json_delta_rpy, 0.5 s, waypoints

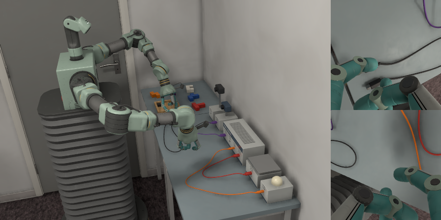R 479 -392 139, 16 44 -89, -30 -83 -47, 30, tips 0 28 102, 18 10 147, -18 10 147. L 499 73 88, 15 -44 -88, 29 -83 47, 31, tips 0 -28 102, 19 -10 146, -18 -10 147. Base. Camera 173 -1721 1033, 14 88 -46, 98 -19 -7

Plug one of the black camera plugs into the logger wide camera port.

{"right": {"position": {"x": 0.0, "y": 0.9, "z": 0.4}, "rotation": {"roll": -0.1, "pitch": 0.0, "yaw": 0.0}, "thumb": {"thumb_x": 0.0, "thumb_y": 0.1, "thumb_z": -0.1}, "index": {"index_x": 0.0, "index_y": 0.1, "index_z": -0.4}, "middle": {"middle_x": 0.0, "middle_y": 0.1, "middle_z": 0.0}}, "left": {"position": {"x": -14.7, "y": 41.4, "z": -28.2}, "rotation": {"roll": -0.2, "pitch": -0.2, "yaw": -16.7}, "thumb": {"thumb_x": 0.0, "thumb_y": 0.1, "thumb_z": 0.1}, "index": {"index_x": -0.1, "index_y": 0.0, "index_z": 0.0}, "middle": {"middle_x": 0.1, "middle_y": 0.0, "middle_z": 0.0}}, "base": {"forward": 0.0, "left": 0.1, "turn_left": 0.0}}
